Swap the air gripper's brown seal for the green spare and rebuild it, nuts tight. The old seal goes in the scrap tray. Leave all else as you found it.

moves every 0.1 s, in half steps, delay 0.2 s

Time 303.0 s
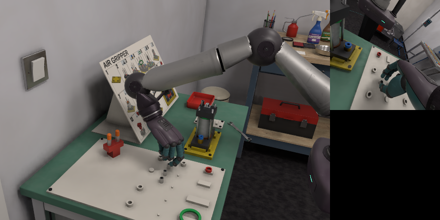C527 R513639438500600500578500437015t515533624i524563625m506563625r490540565l479539559e572552447

R534388551498624500500t500499500i500501500m500501500r500500501l500500501
R537400555498630500500t500504499i500499500m500498499r500500499l500500499
R541418560498632500500t500507498i499497500m500497499r500500497l500500498
R544432562498634500500t501508498m500496499r500500497l501501497
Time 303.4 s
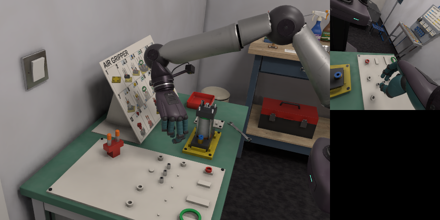C527 R517621445500600500529500404012t515535623i524562624m506562624r490540565l479539559e588536451

R546442566500634500500i499497499r500500497
R548448567500634500500t500494502i501502501m500502501r500500503l500500503
R546456566500632500500t499490503m500503502r500500502l500500502
R544464564500632502500
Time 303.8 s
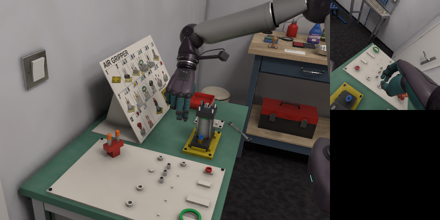C527 R524610455500600500457500410001t516542621i523559624m506558623r490540562l479540556e608523447

R541474558500632502500r500500501l500500501
R536482551500630502500
R529488542500620502500
R523492537502606502500r500500501
